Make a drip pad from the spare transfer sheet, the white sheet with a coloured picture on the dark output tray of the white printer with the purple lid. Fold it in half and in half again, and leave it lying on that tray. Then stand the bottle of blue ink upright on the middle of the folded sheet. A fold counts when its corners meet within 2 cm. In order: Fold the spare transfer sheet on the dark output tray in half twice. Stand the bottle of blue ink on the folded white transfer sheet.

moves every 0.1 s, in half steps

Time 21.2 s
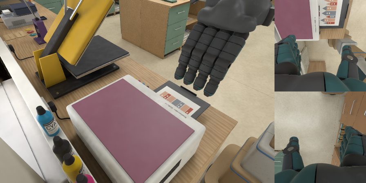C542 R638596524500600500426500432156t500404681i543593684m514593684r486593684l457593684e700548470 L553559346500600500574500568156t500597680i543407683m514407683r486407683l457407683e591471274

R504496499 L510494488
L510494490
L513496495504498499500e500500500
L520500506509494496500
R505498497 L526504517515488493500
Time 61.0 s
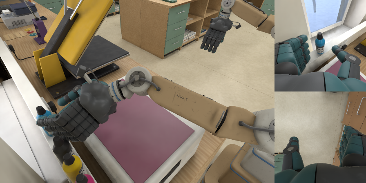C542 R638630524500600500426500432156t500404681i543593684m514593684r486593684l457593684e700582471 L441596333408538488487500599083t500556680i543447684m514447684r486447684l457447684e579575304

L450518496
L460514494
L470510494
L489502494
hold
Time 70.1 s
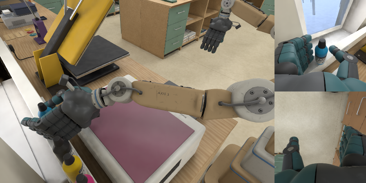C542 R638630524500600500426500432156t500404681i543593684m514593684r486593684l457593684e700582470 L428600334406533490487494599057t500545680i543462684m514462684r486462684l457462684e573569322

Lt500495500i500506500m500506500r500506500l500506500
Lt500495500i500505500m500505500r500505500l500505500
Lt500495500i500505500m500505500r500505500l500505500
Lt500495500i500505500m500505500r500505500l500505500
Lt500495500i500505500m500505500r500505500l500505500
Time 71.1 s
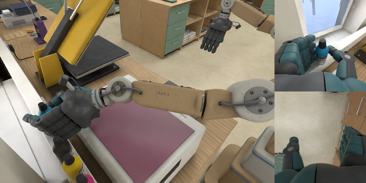C542 R638630524500600500426500432156t500404681i543593684m514593684r486593684l457593684e700582470 L428600334406533490487494599036t500535680i543474684m514474684r486474684l457474684e573569322

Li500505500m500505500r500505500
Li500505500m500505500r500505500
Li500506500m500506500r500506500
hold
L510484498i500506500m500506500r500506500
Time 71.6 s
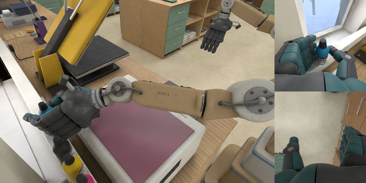C542 R638630524500600500426500432156t500404681i543593684m514593684r486593684l457593684e700582470 L428600334406534490487494599034t500537680i543476684m514476684r486476684l457476684e573569322

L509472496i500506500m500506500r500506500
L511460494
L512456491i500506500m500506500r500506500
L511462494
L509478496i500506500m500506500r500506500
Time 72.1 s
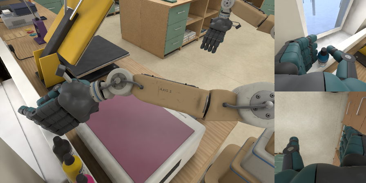C542 R638630524500600500426500432156t500404681i543593684m514593684r486593684l457593684e700582470 L429592333406533490487494599032t500536680i543479684m514479684r486479684l457479684e573568317

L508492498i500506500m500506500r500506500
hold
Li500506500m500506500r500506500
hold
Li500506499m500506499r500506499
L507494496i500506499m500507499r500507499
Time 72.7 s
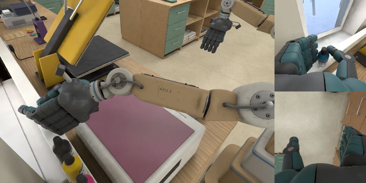C542 R638630524500600500426500432156t500404681i543593684m514593684r486593684l457593684e700582470 L429592333406533490487494599030t500537680i543481684m514481684r486481684l457481684e573568317

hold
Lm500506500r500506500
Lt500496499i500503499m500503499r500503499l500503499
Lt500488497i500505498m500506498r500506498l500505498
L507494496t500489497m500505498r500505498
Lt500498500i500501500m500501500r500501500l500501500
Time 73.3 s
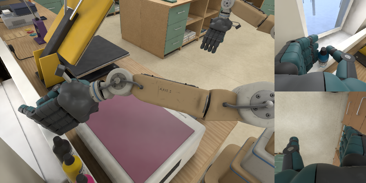C542 R638630524500600500426500432156t500404681i543593684m514593684r486593684l457593684e700582470 L429592332406533490487494599025t500533679i543483683m514483683r486483683l457483683e573568317

L507494496t500504501i500498501m500498501r500498501l500498501
L507494496t500505501i500497501m500497501r500497501l500497501
Lt500505500i500496500m500496500r500496500l500496500
L509498504498500500500t500504500i500496500m500496500r500496500l500496500
L509502514496502501500t500507500i500492500m500492500r500492500l500492500
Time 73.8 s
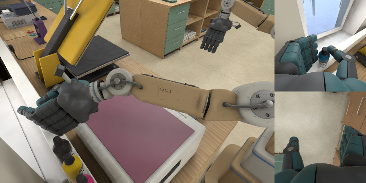C542 R638630524500600500426500432156t500404681i543593684m514593684r486593684l457593684e700582471 L429592333406533490488494599034t500539680i543479684m514479684r486479684l457479684e573568318

L510510518496504499500t500513500i500483500m500483500r500483500l500482500
L510516516494504499500t500515500i500481500m500481500r500481500l500481500
L509518512494504499500t500509500i500485499m500485499r500485499l500485499
L509520512496504499500t500503500
L508514509t500499500
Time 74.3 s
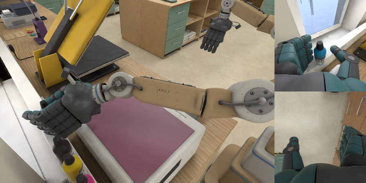C542 R638630524500600500426500432156t500404681i543593684m514593684r486593684l457593684e700582470 L429598337406534492491499600065t500550680i543460684m514460684r486460684l457460684e573569322

L511508504498502500500t500497500i500499500m500499500r500499500l500499500
L511500504t500495500
L510494500
hold
hold
Lt500489500
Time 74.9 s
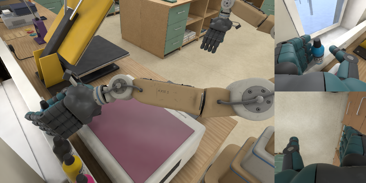C542 R638630524500600500426500432156t500404681i543593684m514593684r486593684l457593684e700582470 L429601339406534493492500600063t500546680i543458683m514458683r486458683l457458683e573569323

Lt500483501
Lt500474495
Lt500474493
Lt500474492
Lt500478493
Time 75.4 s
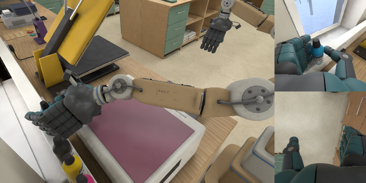C542 R638630524500600500426500432156t500404681i543593684m514593684r486593684l457593684e700582470 L429601339406534493492500600036t500520676i543458683m514458683r486458683l457458683e573569323

Lt500479493
Lt500480492
Lt500480490
Lt500479489
Lt500479488
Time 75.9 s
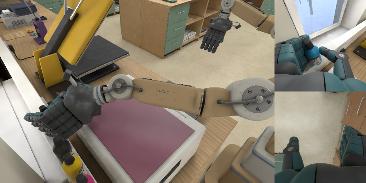C542 R638630524500600500426500432156t500404681i543593684m514593684r486593684l457593684e700582470 L429601339406534493492500600027t500506673i543453684m514453684r486453684l457453684e573569323

Lt500478487
Lt500478485
L511480494
L510468492
L510456488
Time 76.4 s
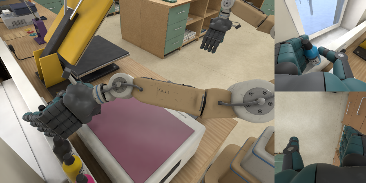C542 R638630524500600500426500432156t500404681i543593684m514593684r486593684l457593684e700582470 L429598338406534493492500600027t500503672i543451684m514451684r486451684l457451684e573569321

L510452488
L509464492
hold
L508494498
hold
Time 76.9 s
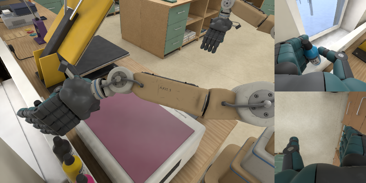C542 R638630524500600500426500432156t500404681i543593684m514593684r486593684l457593684e700582471 L429593337406534493492500600027t500503672i543451684m514451684r486451684l457451684e573568318

L512488497
L527464500
L544442507500502500500
L566448523498512500500
L583470535494520499500
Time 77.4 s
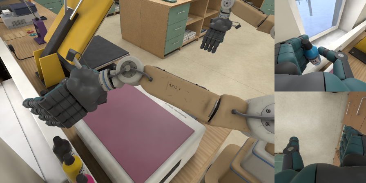C542 R638630524500600500426500432156t500404681i543593684m514593684r486593684l457593684e700582471 L438585340406534496496501600027t500503671i543451684m514451684r486451684l457451684e576571306

L589490544494524499500
L591498550494526499500
L593500552493528497500
L593496550493528497500
L592496548494526499500
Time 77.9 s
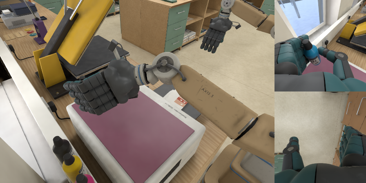C542 R638630524501600500426500433156t500404681i543593684m514593684r486593684l457593684e700582471 L463584354408535516519507598027t500503671i543451684m514451684r486451684l457451684e584571286

L592498548494526499500
L593500550495526497500
L593500550495526497500
L592500548496526499500
L592500548498524498500
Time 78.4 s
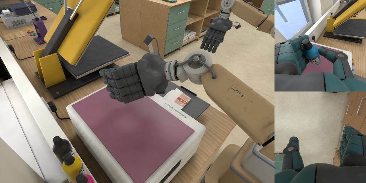C542 R638630524500600500426500432156t500404681i543593684m514593684r486593684l457593684e700582471 L488585368414536535541512590027t500503671i543451684m514451684r486451684l457451684e590566274

L593498550500524498500
L593496550498524498500
L596496547498522498500
L598496546500522500500
L598498544500522500500
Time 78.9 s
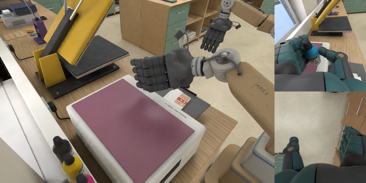C542 R638630524500600500426500432156t500404681i543593684m514593684r486593684l457593684e700582471 L513586382422537551559513580027t500503671i543451684m514451684r486451684l457451684e593565269

L598498544500522500500
L596500545500522498500
L592504546500522498500
L583518542500522500500
L575534535502520500500
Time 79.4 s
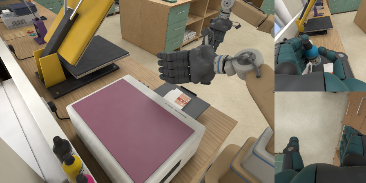C542 R638630524500600500426500432156t500404681i543593684m514593684r486593684l457593684e700582471 L538589394434538565573513567027t500503671i543451684m514451684r486451684l457451684e599579271

L566554529502516500500
L554566523500514498500
L545572519500512498500
L535574513500510500500
L531576512500508500500
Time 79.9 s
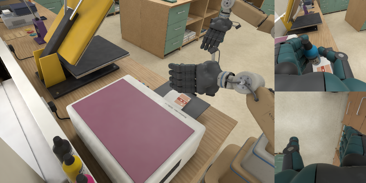C542 R638630524500600500426500432156t500404681i543593684m514593684r486593684l457593684e700582470 L551608401442537573580513558027t500503671i543451684m514451684r486451684l457451684e622606279

L529572510500508498500
L518542506
L506510501
hold
L502496500
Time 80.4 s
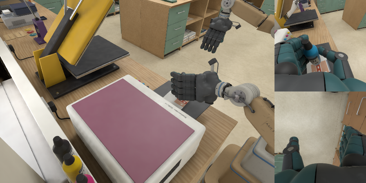C542 R638630524500600500426500432156t500404681i543593684m514593684r486593684l457593684e699582470 L555618403445537575583512555027t500503671i543451684m514451684r486451684l457451684e633612283

hold
L504498499
L502510502
L501524504
L501526504
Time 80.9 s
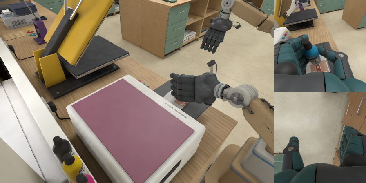C542 R638630524500600500426500432156t500404681i543593684m514593684r486593684l457593684e700582470 L555620403445537575583512555027t500503671i543451684m514451684r486451684l457451684e635614285

L500524502
L502518500
L502514498
L502510500
L504506499
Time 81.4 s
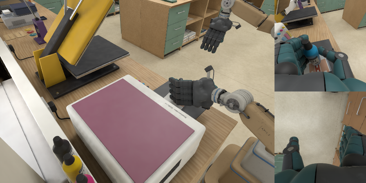C542 R638630524500600500426500432156t500404681i543593684m514593684r486593684l457593684e700582470 L554627404445537575583512555027t500503671i543451684m514451684r486451684l457451684e638616287

L504500499
hold
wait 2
L502496500
L500496502
L500498502
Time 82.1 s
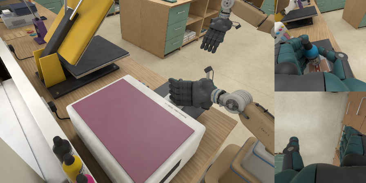C542 R638630524500600500426500432156t500404681i543593684m514593684r486593684l457593684e699582470 L554628404445538574583512555027t500503671i543451684m514451684r486451684l457451684e639616287

hold
L502496500
hold
Lt500488495i500506500m500506500r500506500l500506500
L502498500t500495498i500502500m500502500r500502500l500502500
Lt500501500i500499500m500499500r500499500l500499500
L502500500
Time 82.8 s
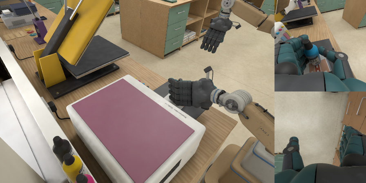C542 R638630524500600500426500432156t500404681i543593684m514593684r486593684l457593684e699582470 L554628404445538574583512555029t500504673i543450684m514450684r486450684l457450684e638616288

Lt500501499i500498500m500498500r500498500l500498500
L502498498t500502499i500497500m500497500r500497500l500497500
L499494496t500508501i500495500m500494500r500495500l500495500
L498486492t500526506i500490500m500489500r500490500l500490500
L497480486t500536508i500486500m500485500r500486500l500486500
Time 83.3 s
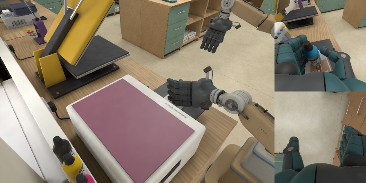C542 R638630524500600500426500432156t500404681i543593684m514593684r486593684l457593684e699582470 L553627403445538574583512555048t500516675i543443684m514443684r486443684l457443684e637615286

L507474476t500541508i500483500m500483500r500483500l500483500
L519468465t500542504i500482499m500482499r500482499l500482499
L531460452t500533501
L540452446t500523500i500493500m500493500r500494500l500494500
L542442448i500499500m500499500r500499500l500499500
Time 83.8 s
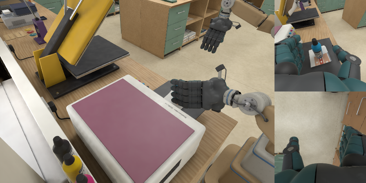C542 R638630524500600500426500433156t500404681i543593684m514593684r486593684l457593684e699582470 L560617391445538574583512555112t500561681i543423683m514423683r486423683l457423683e634604270

L541432452i500503500m500502500r500503500l500503500
L537428461502500502500i500504500m500504500r500504500l500504500
L533430470505500503500i500505500m500505500r500505500l500505500
L523452485505500503500i500505500m500505500r500505500l500505500
R504498499 Li500505500m500505500r500505500l500505500
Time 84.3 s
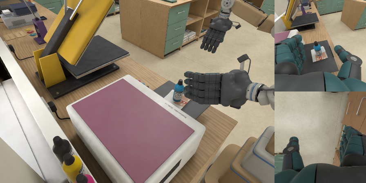C542 R638630524500600500426500432156t500404681i543593684m514593684r486593684l457593684e699581471 L568603383445536575583511555111t500565681i543429683m514429683r486429683l457429683e621575252

Li500505500m500505500r500505500l500505500
Li500505500m500505500r500505500l500505500
L501496496i500505500m500505500r500505500l500505500
L497508497495492505500i500505500m500505500r500505500l500505500
L492522500488484509500i500503500m500503500r500503500l500503500
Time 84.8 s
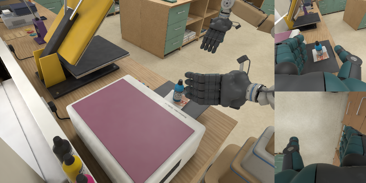C542 R638630524500600500426500432156t500404681i543593684m514593684r486593684l457593684e699582470 L566605383441536572580515558104t500566681i543436683m514436683r486436683l457436683e625581254

L493530504482480510500
L493532504477480509500
L493532506473480508500
L491536504472480504500
L489544504478484503500
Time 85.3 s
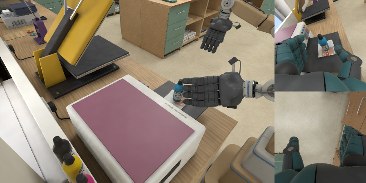C542 R638630524500600500426500432156t500404681i543593684m514593684r486593684l457593684e699582470 L563615384426545550567535566104t500566681i543436683m514436683r486436683l457436683e652617284

L487550505482486504500
L488552503
L491548504496496501500
L494528499
L500506498
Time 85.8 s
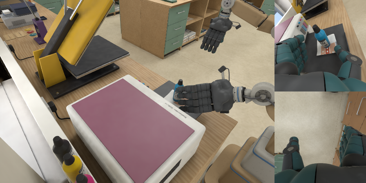C542 R638630524500600500426500432156t500404681i543593684m514593684r486593684l457593684e699582470 L560627385423547543562540567104t500566681i543436683m514436683r486436683l457436683e663622298

hold
hold
L500508502
L499520504
L500522502
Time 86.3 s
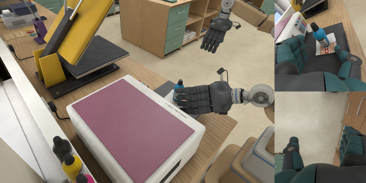C542 R638630524500600500426500432156t500404681i543593684m514593684r486593684l457593684e699582470 L560630386423547543562540567104t500566681i543436683m514436683r486436683l457436683e664622298

L504518499
L503510497
L501512496t500502500
hold
L499510496t500504499
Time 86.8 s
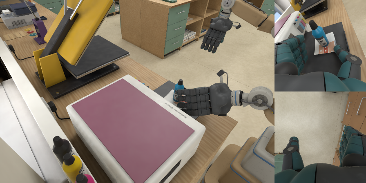C542 R639630524500600500426500432156t500404681i543593684m514593684r486593684l457593684e699582470 L560631386423546544563539568102t500564681i543436683m514436683r486436683l457436683e666622298

hold
Lt500505499
Lt500506500
hold
L501504496t500507500
L501484496t500507500
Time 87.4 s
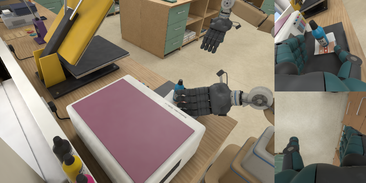C542 R638630524500600500426500432156t500404681i543593684m514593684r486593684l457593684e699581470 L560631386423547544563539568103t500565680i543436683m514436683r486436683l457436683e665622298

L503460495498502500500t500507499
L507438494504508499500
L510432492510514498500t500499500
L512436491516518497500t500497500
L513440493517522494500
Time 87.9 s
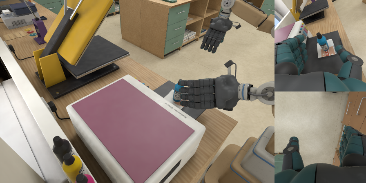C542 R638630524500600500426500432156t500404681i543593684m514593684r486593684l457593684e699582470 L562616385430544556571531563107t500569680i543436683m514436683r486436683l457436683e649615282

L511444494515522495500
L511448494515520495500
L511456496513516495500
L510474498506510499500
hold
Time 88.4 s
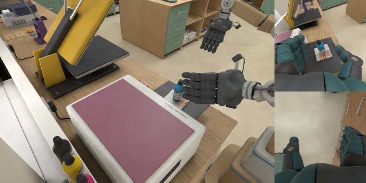C542 R638630524500600500426500432156t500404681i543593684m514593684r486593684l457593684e699582470 L564606384441541569580522555105t500567680i543436683m514436683r486436683l457436683e624586258

hold
hold
hold
hold
L501496496
hold
